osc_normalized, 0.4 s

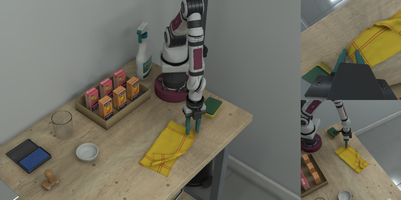R 278 47 923, 0 0 -100, 22 -97 0, 28. Camera 1574 -197 2245, -75 4 -66, 6 100 0

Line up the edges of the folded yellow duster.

[0.097, -0.149, 0.264, 0.001, -0.005, -0.224, 0.30]
